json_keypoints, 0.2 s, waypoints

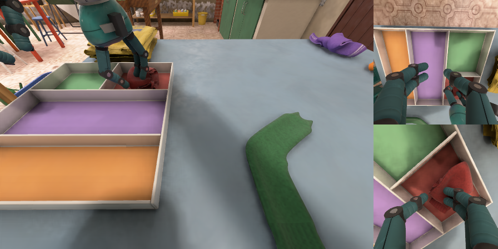R 498 138 37, 10 -7 -99, 82 -57 12, 30, tips 0 -24 145, 12 23 146, -12 23 147. L 410 272 138, 1 0 -100, 100 -3 1, 30, tips 0 24 146, 12 -23 147, -12 -22 147. Base. Head 0 49. Camera 186 0 213, 66 0 -75, 0 -100 0
{"right": {"points": [485.6, 146.2, 156.3, 477.5, 152.0, 34.2, 517.9, 123.9, 40.3], "thumb": [0.0, -23.9, 145.3], "index": [11.5, 22.8, 146.3], "middle": [-11.5, 22.9, 146.8]}, "left": {"points": [408.8, 272.1, 258.1, 434.5, 271.6, 138.3, 384.7, 273.1, 137.9], "thumb": [0.0, 24.4, 145.7], "index": [11.5, -22.7, 146.8], "middle": [-11.5, -22.4, 146.9]}, "base": [0.0, 0.0, 0.000], "head": [-0.002, 0.852]}

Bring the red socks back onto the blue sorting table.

{"right": {"points": [484.8, 146.2, 154.8, 476.4, 152.1, 32.6, 517.2, 123.8, 38.7], "thumb": [0.0, -24.2, 145.4], "index": [11.5, 23.4, 146.5], "middle": [-11.5, 23.5, 146.4]}, "left": {"points": [408.8, 272.1, 258.1, 434.7, 271.6, 138.3, 384.5, 273.1, 137.9], "thumb": [0.0, 24.1, 145.3], "index": [11.5, -23.1, 147.0], "middle": [-11.5, -22.6, 146.8]}, "base": [0.0, -0.1, 0.000]}
